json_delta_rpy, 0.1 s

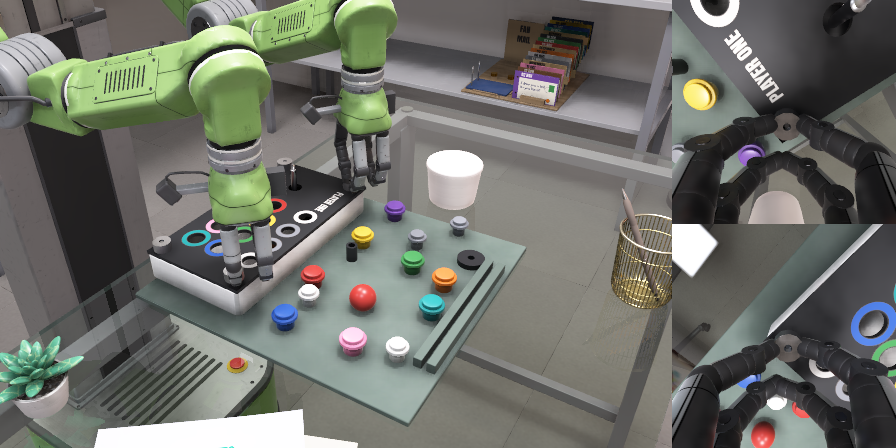R 465 -134 69, 0 0 -100, -72 70 0, 11, tips 18 -10 145, 18 17 147, -18 -2 142, -18 -7 148. L 465 136 67, -1 0 -100, -79 61 1, 12, tips 19 16 146, 18 -12 145, -18 -5 146, -18 2 146. Base. Camera 912 -600 551, -47 69 -55, 84 55 -2

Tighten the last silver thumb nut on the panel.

{"right": {"position": {"x": 1.4, "y": -4.3, "z": 0.5}, "rotation": {"roll": 0.1, "pitch": 0.2, "yaw": -9.5}, "grip": 0.00, "index": {"index_x": 0.0, "index_y": 1.4, "index_z": 0.2}}, "left": {"position": {"x": 1.4, "y": -2.0, "z": 0.7}, "rotation": {"roll": -0.4, "pitch": -0.4, "yaw": -9.8}, "grip": 0.00, "thumb": {"thumb_x": 0.9, "thumb_y": 0.5, "thumb_z": 0.2}}}
